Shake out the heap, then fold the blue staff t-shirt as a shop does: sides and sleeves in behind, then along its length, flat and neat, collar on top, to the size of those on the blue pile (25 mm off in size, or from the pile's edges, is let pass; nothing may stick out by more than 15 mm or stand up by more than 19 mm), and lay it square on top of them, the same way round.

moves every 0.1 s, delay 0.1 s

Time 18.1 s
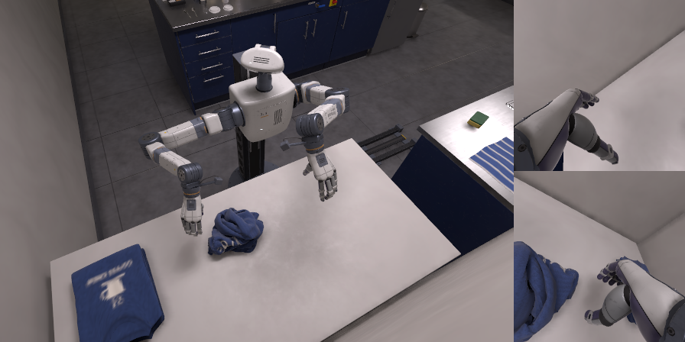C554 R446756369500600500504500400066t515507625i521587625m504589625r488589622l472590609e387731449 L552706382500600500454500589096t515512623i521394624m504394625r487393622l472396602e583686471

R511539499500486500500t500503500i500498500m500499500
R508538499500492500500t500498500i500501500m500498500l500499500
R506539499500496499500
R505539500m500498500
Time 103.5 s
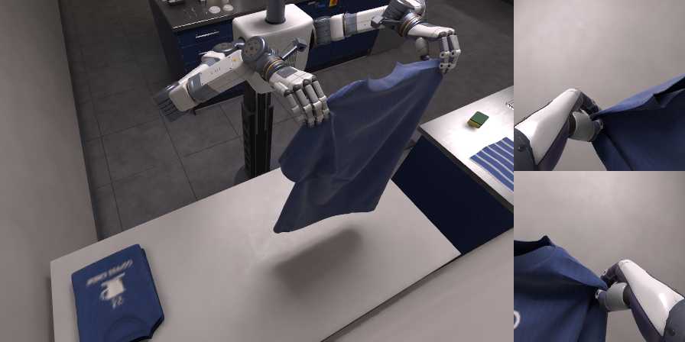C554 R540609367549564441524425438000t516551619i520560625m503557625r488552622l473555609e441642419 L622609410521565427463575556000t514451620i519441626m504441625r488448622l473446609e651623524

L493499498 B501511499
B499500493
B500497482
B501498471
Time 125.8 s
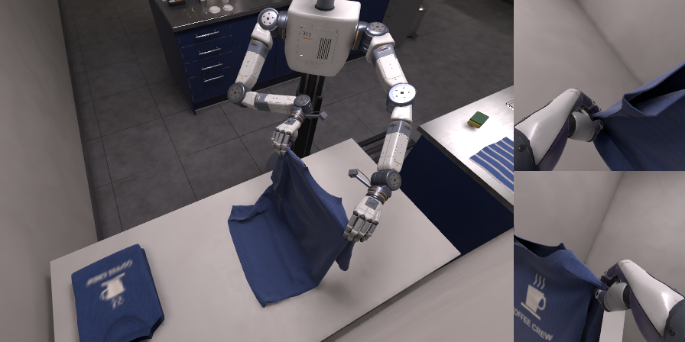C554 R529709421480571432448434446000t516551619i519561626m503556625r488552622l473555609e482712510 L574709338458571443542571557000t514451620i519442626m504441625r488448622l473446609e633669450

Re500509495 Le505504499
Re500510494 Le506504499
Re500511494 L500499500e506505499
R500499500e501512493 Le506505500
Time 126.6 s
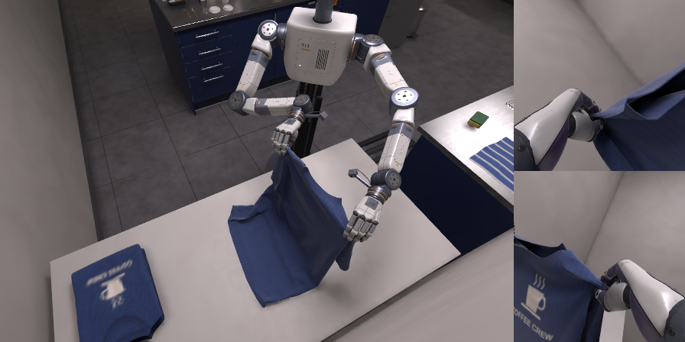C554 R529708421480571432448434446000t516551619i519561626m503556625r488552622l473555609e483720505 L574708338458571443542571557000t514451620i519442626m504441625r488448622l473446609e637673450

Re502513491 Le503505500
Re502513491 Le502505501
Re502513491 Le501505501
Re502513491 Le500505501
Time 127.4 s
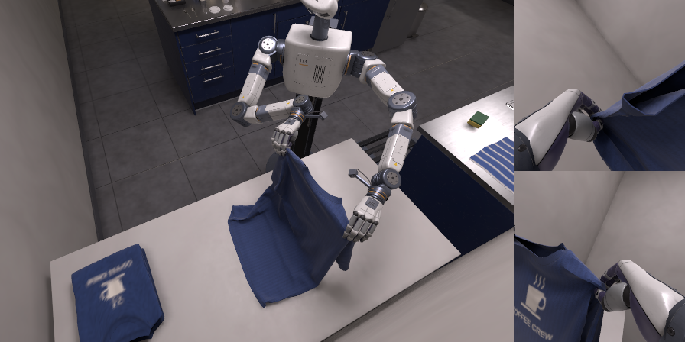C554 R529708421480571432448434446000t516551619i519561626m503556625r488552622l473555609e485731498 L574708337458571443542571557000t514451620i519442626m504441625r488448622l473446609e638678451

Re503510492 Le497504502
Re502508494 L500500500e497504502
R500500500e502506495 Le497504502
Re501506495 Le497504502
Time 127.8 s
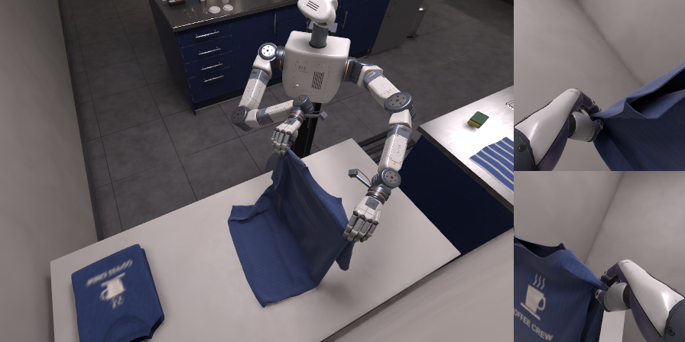C554 R529708421480571432448434446000t516551619i519561626m503556625r488552622l473555609e486734495 L574708337458571443542571557000t514451620i519442626m504441625r488448622l473446609e637680451

Re501505496 Le497503502
L500500500
Re501503498 Le499502501
hold
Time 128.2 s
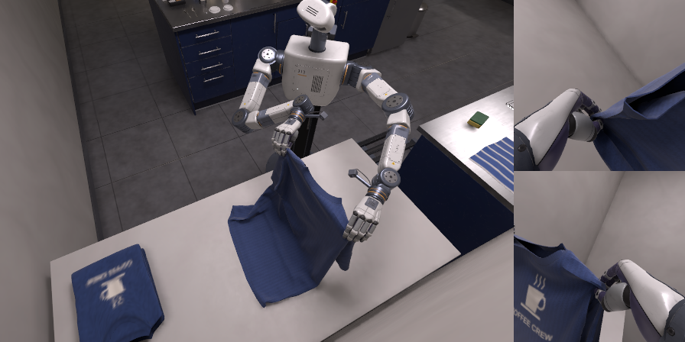C554 R529708421480571432448434446000t516551619i519561626m503556625r488552622l473555609e486736493 L574708338458571443542571557000t514451620i519442626m504441625r488448622l473446609e636681452

hold
hold
hold
hold
hold
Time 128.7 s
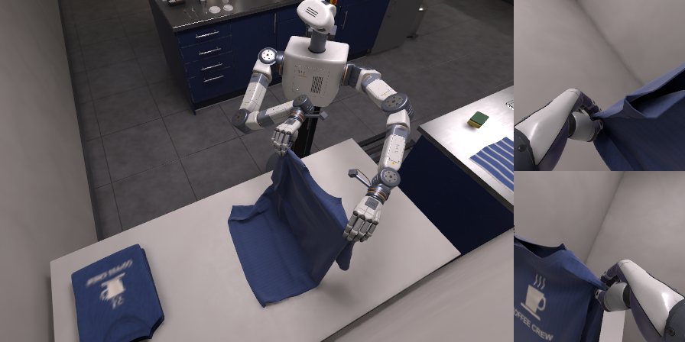C554 R529708421480571432448434446000t516551619i519561626m503556625r488552622l473555609e487737493 L574708338458571443542571557000t514451620i519442626m504441625r488448622l473446609e636681452

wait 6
R504505503 L505505502
R508510506 L509510504
R513514507501500500500 L513514506
R515515508 L514515507501500499500
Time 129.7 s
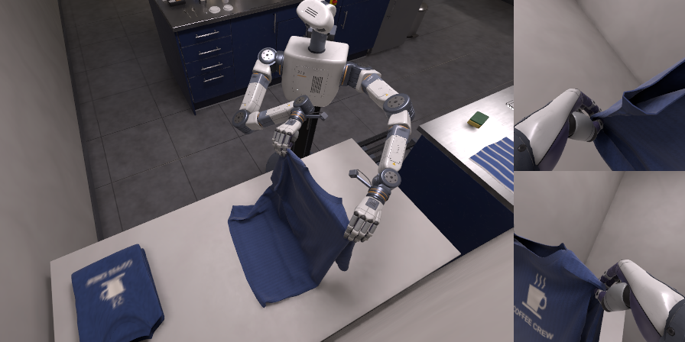C554 R530710422480571432448434446000t516551619i519561626m503556625r488552622l473555609e487738493 L575710338458571443542571557000t514451620i519442626m504441625r488448622l473446609e639683452

R516518509 L515518508
R516519509 L515519509
R517521509501500499500 L517521510501501500500
R519521510502500499500e511509501 L519521510
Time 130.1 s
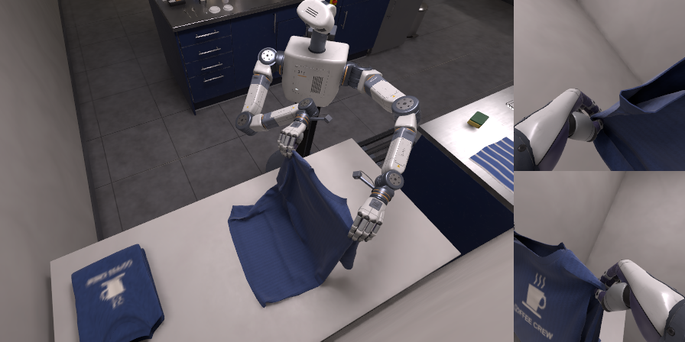C554 R536717425480571433448434446000t516551619i519561626m503556625r488552622l473555609e491742494 L581717342459572444543570557000t514451620i519442626m504441625r488448622l473446609e648686454

R520522511 L520522510501500499500
R521522511501501500500 L520523511501500499500
R521524511501501500500 L520524512
R522525512502500500500 L521525511501501499500
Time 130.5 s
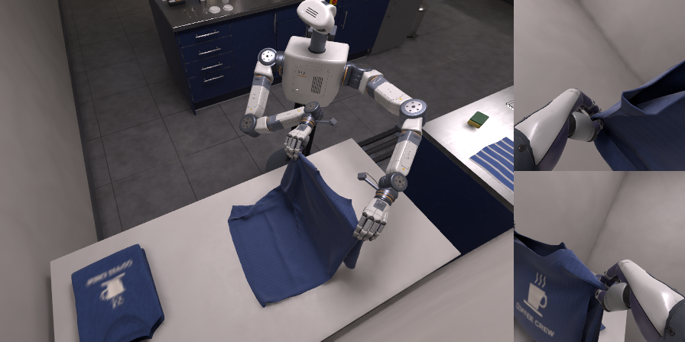C554 R544726430480573434447436445000t516551619i519561626m503556625r488552622l473555609e496746495 L589726346459573445544569558000t514451620i519442626m504441625r488448622l473446609e657692456

R522525512 L522525511
R522525512e514510504 L521525511501500499500
R521525512501501499500 L521525512
R521524512 L521525512501500500500
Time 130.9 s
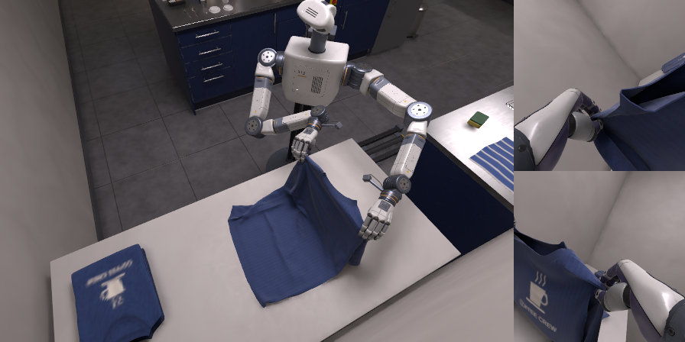C554 R553737435480574435447436444000t516551619i519561626m503556625r488552622l473555609e502752497 L598736351460574446545568559000t514451620i519442626m504441625r488448622l473446609e666698460

R521524512502500499500e519517510 L521525512502501500500
R522523511e520518511 L521524511
R521523511502500500500e519516511 L519522510501500499500
R520523511e517513511 L519523510501500499500
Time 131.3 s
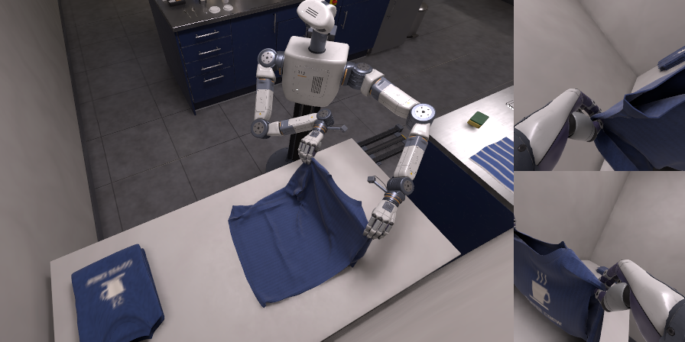C554 R561746439481575437446438443000t516551619i519561626m503556625r488552622l473555609e509757501 L606746356459575447545566559000t514451620i519442626m504441625r488448622l473446609e672704464

R518521510e515511510 L518521510
R517520509e514510509 L517520510
R516518508501500499500 L515519508501500499500
R515516508 L513517507
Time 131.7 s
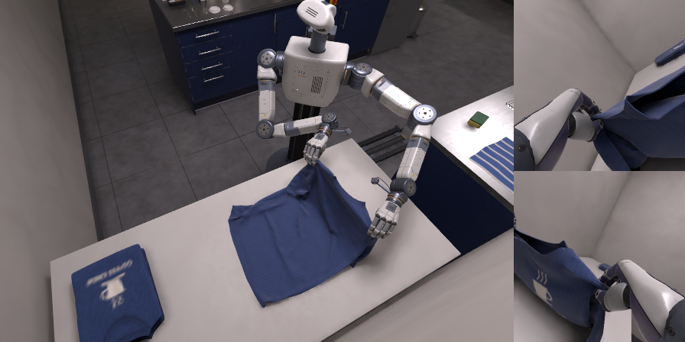C554 R569755444480576438446438442000t516551619i519561626m503556625r488552622l473555609e515762505 L613755360460576448546566560000t514451620i519442626m504441625r488448622l473446609e677708468

R512515507501500500500 L513514506
R510513506501500500500 L511512506
R507507504 L506507504
L503504502501500500500
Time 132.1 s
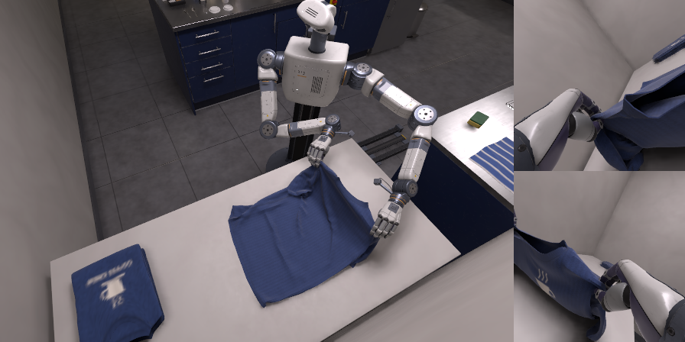C554 R574761447481577439446439442000t516551619i519561626m503556625r488552622l473555609e519765507 L618761362461576448546565560000t514451620i519442626m504441625r488448622l473446609e680711470

hold
hold
hold
hold
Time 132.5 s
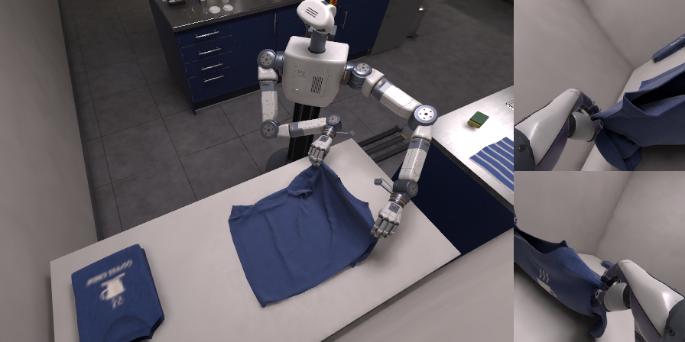C554 R575762447481577439446440441000t516551619i519561626m503556625r488552622l473555609e520765508 L619762363461577449546564561000t514451620i519442626m504441625r488448622l473446609e680711470

hold
hold
L499500499
hold
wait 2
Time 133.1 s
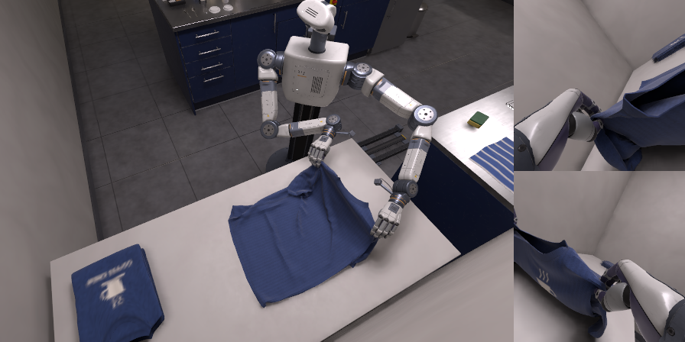C554 R575762447481577439446440441000t516551619i519561626m503556625r488552622l473555609e520765508 L619762363461577449546564561000t514451620i519442626m504441625r488448622l473446609e680711470

hold
B498502500
B490510500
B480522500
L504499502 B471532500
R505499502 B465538500
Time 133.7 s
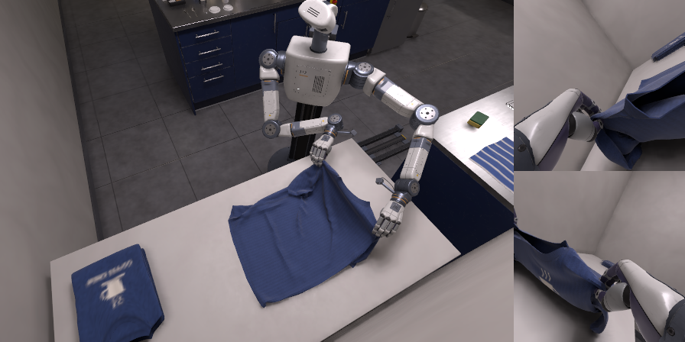C554 R579762449481577439445440441000t516551619i519561626m503556625r488552622l473555609e525765510 L623762365461577449547564561000t514451620i519442626m504441625r488448622l473446609e685711473

B464539500
B468534500
B476526500
B487515500
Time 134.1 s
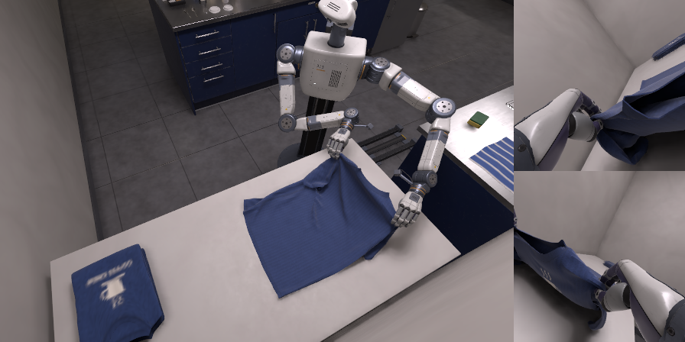C554 R601761460481577439446439441000t516551619i519561626m503556625r488552622l473555609e545765521 L645762376460576449546565561000t514451620i519442626m504441625r488448622l473446609e705711483

hold
hold
hold
hold
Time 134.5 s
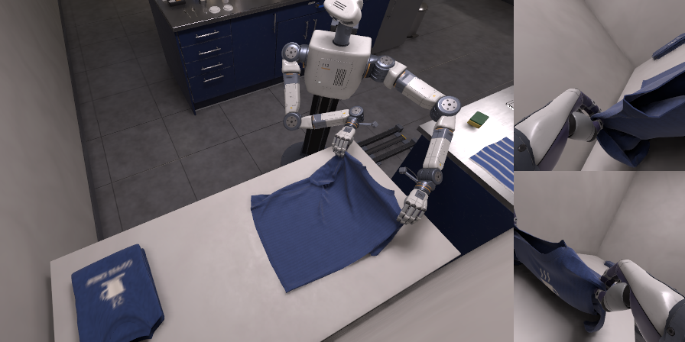C554 R605762462481577439446440441000t516551619i519561626m503556625r488552622l473555609e550765523 L649762377461577449546564561000t514451620i519442626m504441625r488448622l473446609e710711485

hold
hold
hold
L499500500
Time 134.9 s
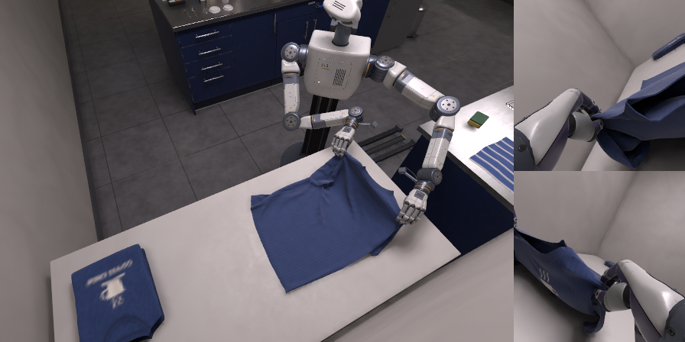C554 R605762462481577439446440441000t516551619i519561626m503556625r488552622l473555609e550765523 L649762378461577449546564561000t514451620i519442626m504441625r488448622l473446609e709711485

hold
hold
hold
hold
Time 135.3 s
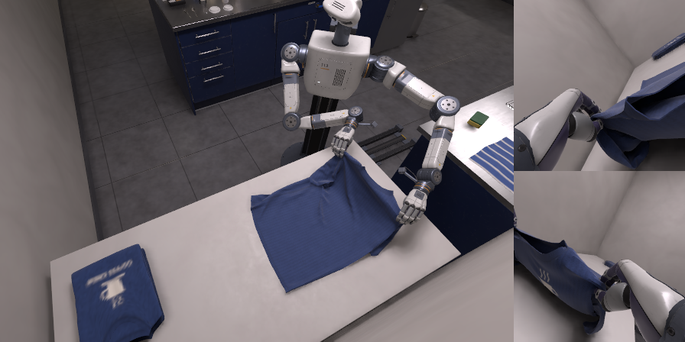C554 R604762462481577439446440441000t516551619i519561626m503556625r488552622l473555609e550765523 L649762378461577449546564561000t514451620i519442626m504441625r488448622l473446609e710711485

hold
hold
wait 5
R499503504 L498502504
R498507508501499500500 L497506508
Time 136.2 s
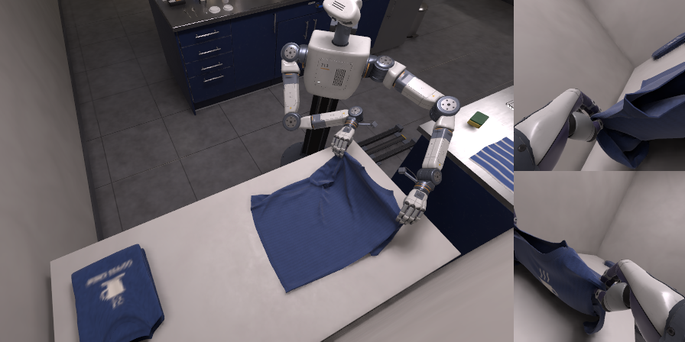C554 R604762462481577439446440441000t516551619i519561626m503556625r488552622l473555609e550765523 L649762378461577449546564561000t514451620i519442626m504441625r488448622l473446609e710711485

R497511511 L497510511501500499500
R497513512501498499500 L496512513
R497514513 L497513513501500499500
R498516514501498500500 L498515513501500499500
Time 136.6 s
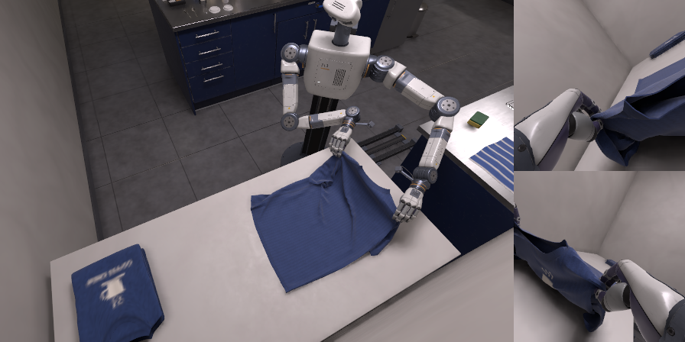C554 R603766466483578439447441440000t516551619i519561626m503556625r488552622l473555609e547768525 L647766382462577450547563562000t514451620i519442626m504441625r488448622l473446609e712714487

R499517513502498500500 L499516513501500499500
R500518512e497512516 L499517512501501499500
R501519511502499499500e500515521 L500518511501501499500
R502519510501498499500e500513519 L502519510501500499500
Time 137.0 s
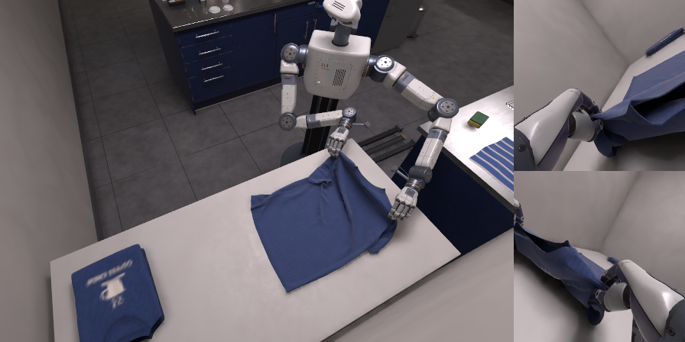C554 R603773471484579441448442437000t516551619i519561626m503556625r488552622l473555609e545771530 L647773387462579451548562562000t514451620i519442626m504441625r488448622l473446609e714718490

R503518509501498500500e499509515 L504519510
R504518509501498500500e501509516 L505519509501500499500
R505517508e504511520 L505518508502500499500
R505516507501499500500e504509517 L505517506
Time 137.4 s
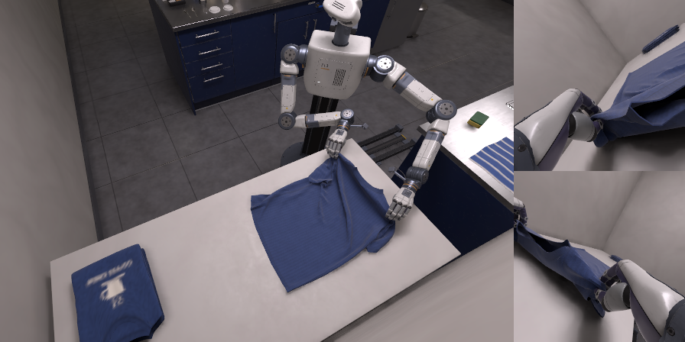C554 R604781475486580442449444435000t516551619i519561626m503556625r488552622l473555609e545776538 L648780391464580452549560563000t514451620i519442626m504441625r488448622l473446609e715722493

R505514506501499500500 L505515505
R505511504501498499500 L505513504
R503507502 L503508502
L501503501
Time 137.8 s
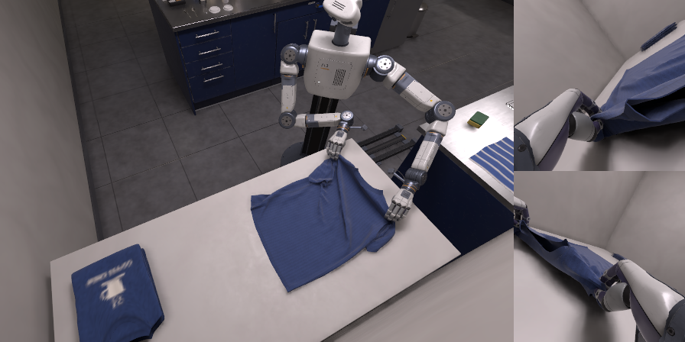C554 R606786477487581442450445433000t516551619i519561626m503556625r488552622l473555609e546779543 L650786393464581453549559564000t514451620i519442626m504441625r488448622l473446609e715724494

hold
hold
hold
R500500500
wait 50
R500501500 L503501501
R501502500 L506502502
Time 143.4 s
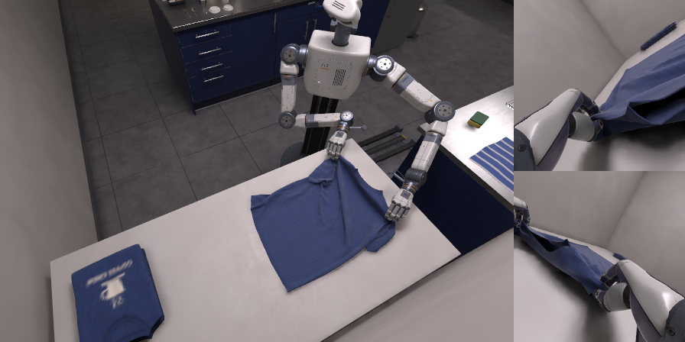C554 R606786477488581442450445433000t516551619i519561626m503556625r488552622l473555609e546779543 L650786393464580453549559564000t514451620i519442626m504441625r488448622l473446609e715725494

R501503499 L510503503
R502503499 L511503503
R502503499 L511503504
R502503499 L511503504
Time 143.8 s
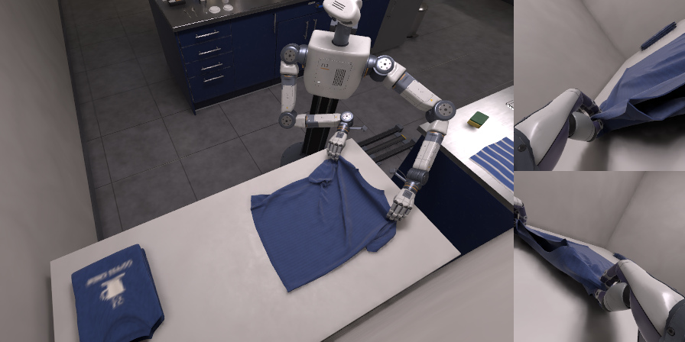C554 R607787477488581442450445433000t516551619i519561626m503556625r488552622l473555609e546779543 L653787394464580453549559564000t514451620i519442626m504441625r488448622l473446609e716724495

L510503503
R501502499 L508502502
L505501501
L502501500501500499500
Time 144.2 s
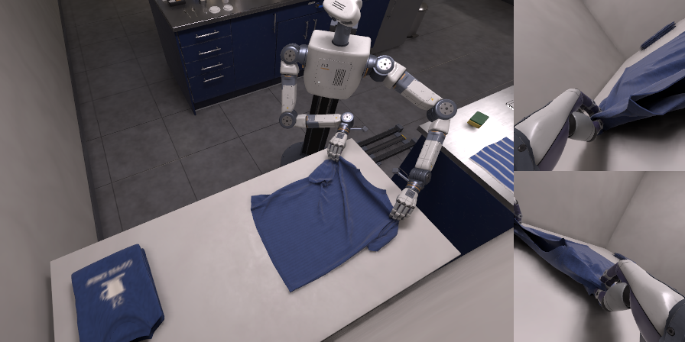C554 R607788476488581442450445433000t516551619i519561626m503556625r488552622l473555609e547779543 L657788395464580453549559564000t514451620i519442626m504441625r488448622l473446609e717723496

hold
L500500500
hold
hold
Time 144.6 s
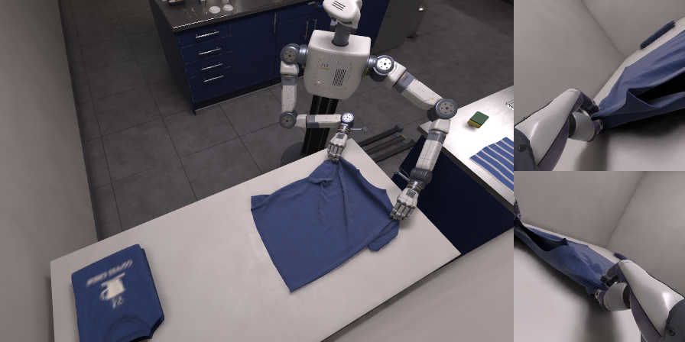C554 R607789476488581442450445433000t516551619i519561626m503556625r488552622l473555609e547779543 L658789396464581454549559564000t514451620i519442626m504441625r488448622l473446609e717723496

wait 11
Rt503520489i501479492m501492496 Lt505480489m500510496
Rt502507497i501486495m501496498r500503500l500503500 Lt503492496i501513495m500506497r499497500l500497500
Rt500491503i501495498m501501500r500506500l500506500 L500501500t502507503i502503499m500502499r500494500l500494500
Rt498482505i501501500m500505501r500508500l500507500 Lt501517505i501497500m500497500r500492500l499491500
Rt498480505m500506501r500507500l500506500 L500500500499500501500t501518504r500493500l500493500
Rt499483502i500505500m500507500r500506500l500506500 L500500500t500515502i500494500m500495500r500494500l500494500
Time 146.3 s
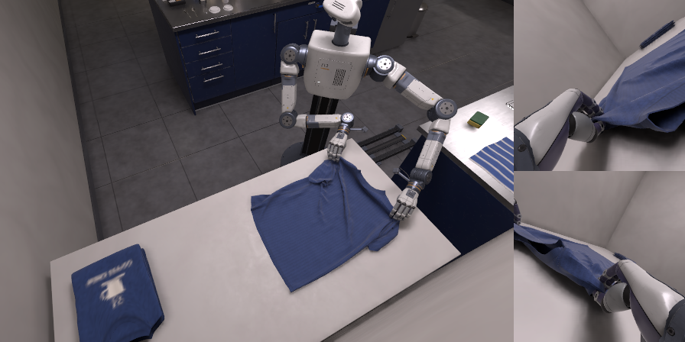C554 R607789476488581442450445433001t516542622i521559625m504558625r488558622l473560609e547779543 L658789396464581454549558564002t515459622i521442625m504441625r488442622l472440609e717723496

Rt500493501m500504500r500504500 Lt500506501r500496500
Rt500497500i500504500m500504500r500504500l500505500 Lt500504500i500495500m500495500r500495500l500495500
Ri500503500r500504500 Lt500501500
Rt500497500i500505500m500504500r500505500l500505500 Lt500503499i500495500m500495500r500495500l500495500
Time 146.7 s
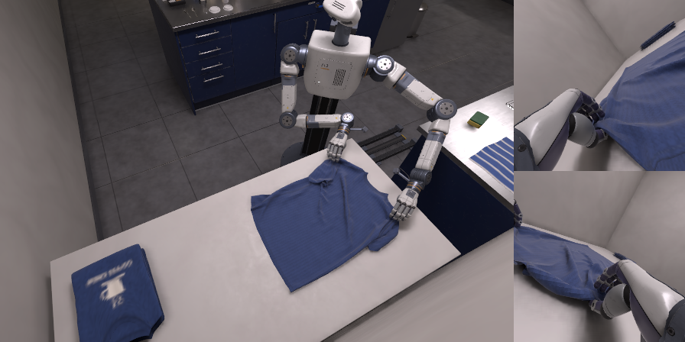C554 R607789476488581442450445433022t515527625i521564625m504565625r488565622l473567609e547779543 L658789396464580453549560564022t515472625i521436625m504436625r488435622l472433609e717723496

Rt500497500 Lt500503500l500497500
Rt500495500i500504500m500504500r500504500l500504500 Lt500505500i500496500m500496500r500496500l500496500
R500500501i500503500m500503500r500503500l500503500 Li500497500r500497500
Rt500497500i500503500m500503500r500503500l500503500 Lt500503500i500497500m500497500r500497500l500497500
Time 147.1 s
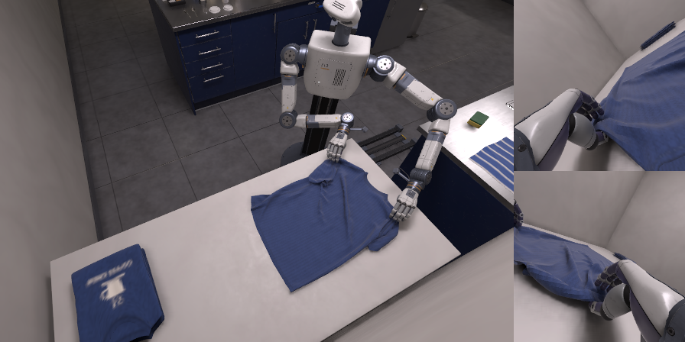C554 R607789476488581442450445433030t515524625i521570625m504569625r488570622l473572609e547779543 L658789396464580453549560564030t515476624i521430625m504430625r488430622l472428609e717723496

R500500503501497501500 L503500501
R500500506501494502500t500498500i500502500m500502500r500502500l500502500 L506499501t500502500i500498500m500498500r500498500l500498500
R499499511502491502500e487504508 L511498502
R498498515502491502500t500498500i500502500m500502500r500502500l500502500e488507517 L514498503t500502500i500498500m500498500r500498500l500498500
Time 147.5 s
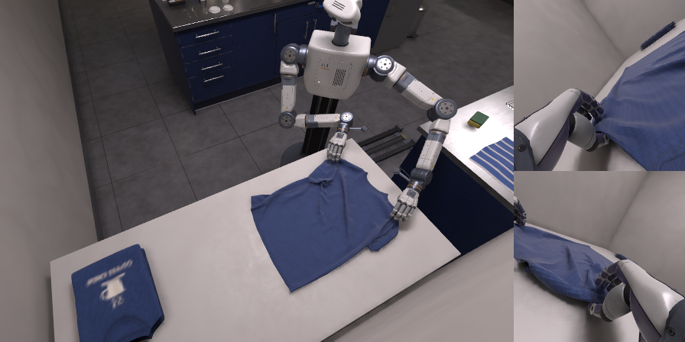C554 R607789478489581443454445431036t515521625i521573625m504572625r488573622l473575609e545779544 L659789396464580453549559564036t515479624i521427625m504427625r488427622l472425609e718723497

R497498519502491502500i500501500e489510524 L518498504i500499500r500499500
R498497522501491501500t500498500i500501500m500502500e489509526 L522497505t500502500i500499500r500499500l500498500
R498497524501491501500i500501500r500501500l500501500e487506521 L524497505i500499500r500499500
R498497523501492502500 L523497505
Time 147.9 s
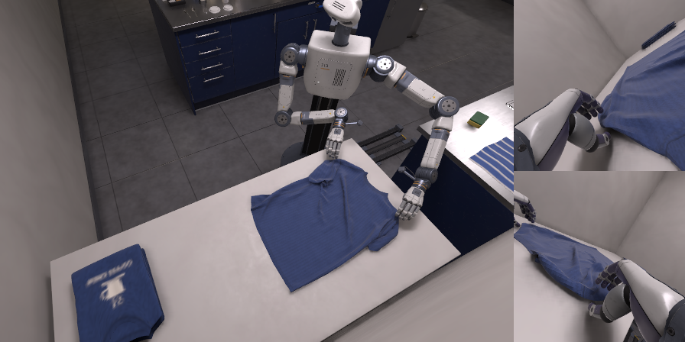C554 R607788485494582444464446424040t515520625i521574625m504575625r488575622l473577609e540783552 L666788397464580453549560564040t515481624i521426625m504425625r487425622l472423609e720721499

R498498515 L515499503
hold
hold
hold
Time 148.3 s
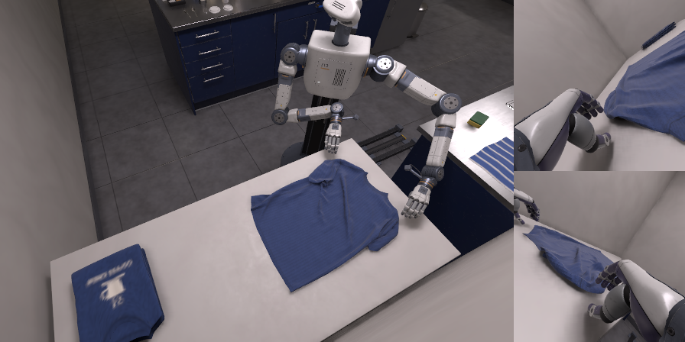C554 R606787491497583444471446421042t514519625i521575625m504575625r488576622l473578609e536783555 L672787399464580453549560564041t515481624i521425625m504425625r487424622l472422609e722719501

hold
R500498500 L500498500
R500493500e499492500 L500492500e500491499
R500485500e499483500 L500484500e500483499
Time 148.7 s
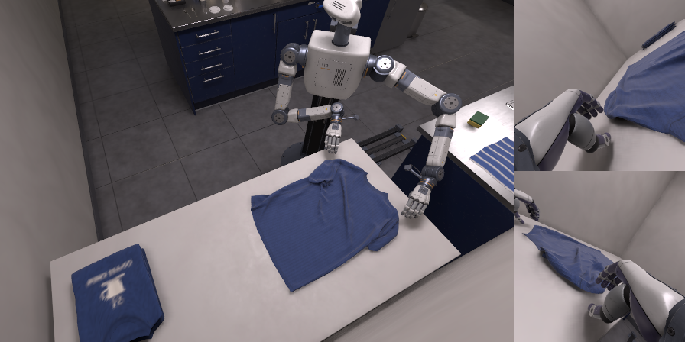C554 R606786491497583444471446421042t514519625i521575625m504575625r488576622l473578609e536783555 L672787399464580453549560564041t515481624i521425625m504425625r487424622l472422609e722719501

R500477500e499477500 L500476500e500476500
R500472500e500477499 L500472500e501474501
R500472500e501477499 L500472500e501474501
R500475500e500477500 L500475500e501476501
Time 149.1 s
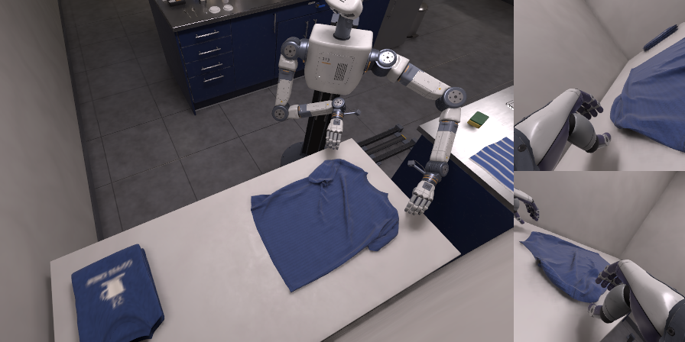C554 R606777491497583444471446421042t514519625i521575625m504575625r488576622l473578609e537775555 L672777399464580453549560564041t515481624i521425625m504425625r487424622l472422609e722710501

R500477500e499477500 L499478500e500477500
R500477500e499477500 L500477500e500477500
R500477500e499477500 L499477500e500477500
R500480500e499477501 L500480500e499478500
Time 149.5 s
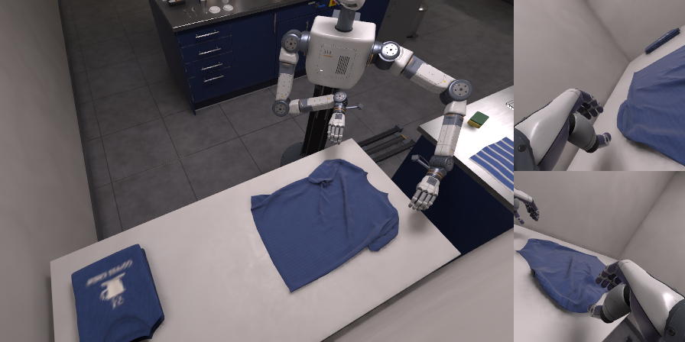C554 R606767491497583444470446421042t514519625i521575625m504575625r488576622l473578609e537766555 L672767399464580453549560564041t515481624i521425625m504425625r487424622l472422609e722700501

R500485500e498479502 L500485500e498481498
Re498488502 L500493500
hold
R500500500
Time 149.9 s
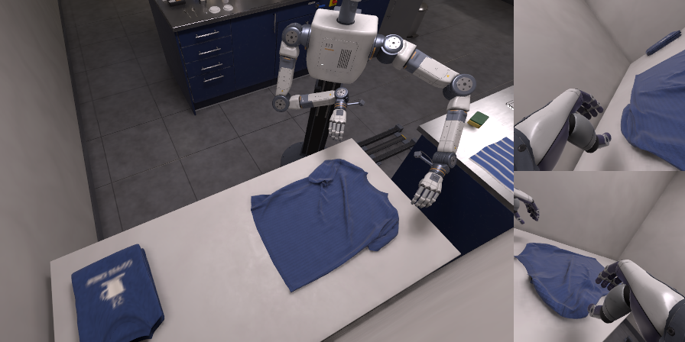C554 R606762491497583444470446421042t514519625i521575625m504575625r488576622l473578609e536758555 L672762399464580453549559564041t515481624i521425625m504425625r487424622l472422609e722693500

hold
hold
hold
B501498500
B505494500
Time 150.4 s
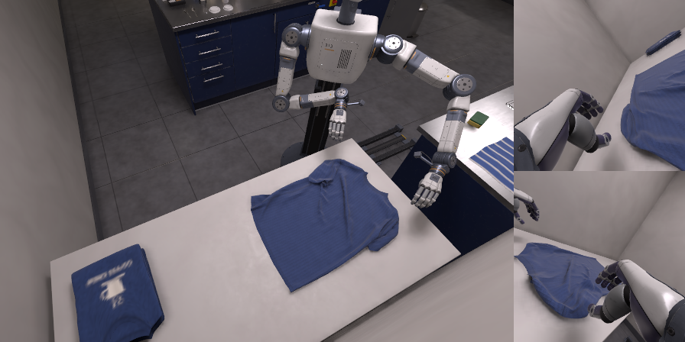C554 R606762491497583444471446421042t514519625i521575625m504575625r488576622l473578609e536758555 L672762399464580453549560564041t515481624i521425625m504425625r487424622l472422609e722693500

B511488500
B517481500
B523475500
B528470500
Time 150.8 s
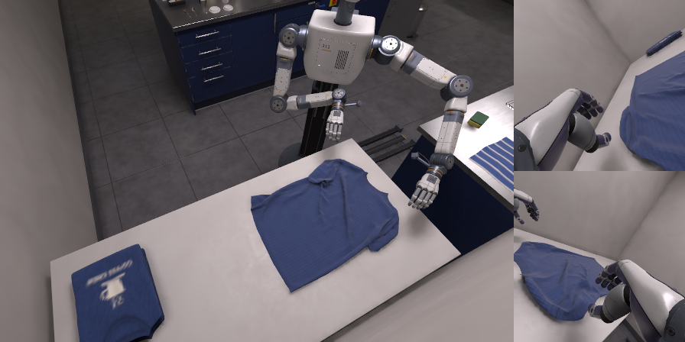C554 R601762489496583444471446421042t514519625i521575625m504575625r488576622l473578609e530758553 L667762396463580453549560564041t515481624i521425625m504425625r487424622l472422609e716693498

B532465500
B537460500
B541457500
B543454500
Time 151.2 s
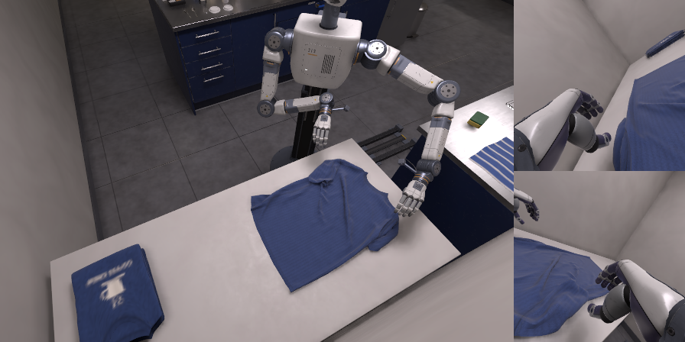C554 R582762479496583444471446421042t514519625i521575625m504575625r488576622l473578609e512758543 L648762387463580453549560564041t515481624i521425625m504425625r487424622l472422609e698693488

B544451500
B546450500
B547450500
B547449500
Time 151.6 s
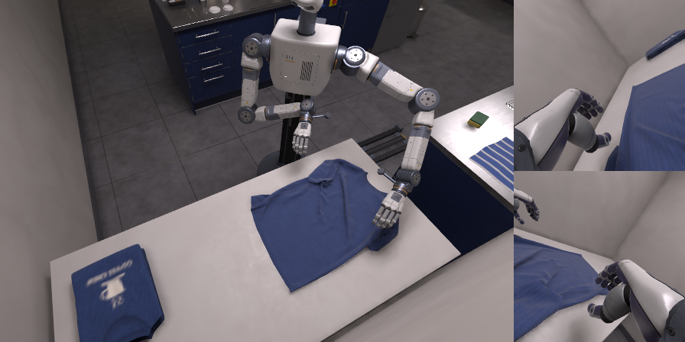C554 R559762468497583444470446421042t514519625i521575625m504575625r488576622l473578609e486758530 L625762376464580453549559564041t515481624i521425625m504425625r487424622l472422609e672693475

B546449500
B544452500
B542455501
B540457501
